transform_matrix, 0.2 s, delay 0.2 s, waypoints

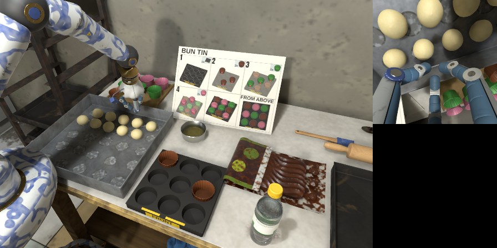R 585 -74 88, 15 17 -97, 64 74 22, 15, tips 0 -16 146, 14 8 147, -14 8 147. Base. Camera -77 -647 706, 68 35 -64, 44 -90 -3
matrix: -0.758 0.635 0.147 0.585 0.652 0.740 0.167 -0.074 -0.002 0.222 -0.975 0.088; gripper: 0.015; thumb: 0.000 -0.016 0.146; index: 0.014 0.008 0.147; middle: -0.014 0.008 0.147
base: 0.000 0.000 0.000

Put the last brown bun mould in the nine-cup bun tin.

matrix: -0.764 0.629 0.145 0.635 0.646 0.745 0.168 0.015 -0.003 0.221 -0.975 0.089; gripper: 0.016; index: 0.013 0.008 0.147; middle: -0.014 0.007 0.146
